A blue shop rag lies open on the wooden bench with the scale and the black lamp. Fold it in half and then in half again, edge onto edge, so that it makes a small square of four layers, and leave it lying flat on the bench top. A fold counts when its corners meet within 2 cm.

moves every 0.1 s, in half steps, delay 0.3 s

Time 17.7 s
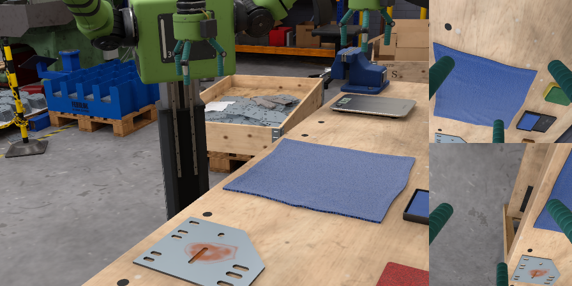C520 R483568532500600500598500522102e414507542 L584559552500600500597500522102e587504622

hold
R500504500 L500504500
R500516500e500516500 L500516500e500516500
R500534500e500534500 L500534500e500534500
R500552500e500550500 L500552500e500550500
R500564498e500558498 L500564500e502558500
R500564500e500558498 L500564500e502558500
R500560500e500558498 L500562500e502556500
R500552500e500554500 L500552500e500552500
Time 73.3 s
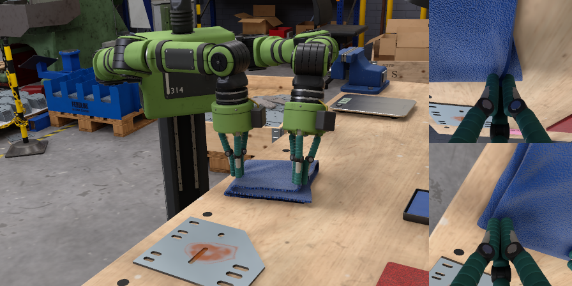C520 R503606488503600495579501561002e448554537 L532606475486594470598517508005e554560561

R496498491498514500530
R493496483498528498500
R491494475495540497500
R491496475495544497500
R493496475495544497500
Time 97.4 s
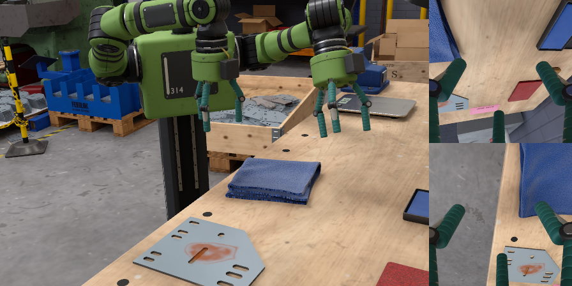C520 R493583500500600500599500514082e437539539 L553584478507590457599497511082e564549569

done
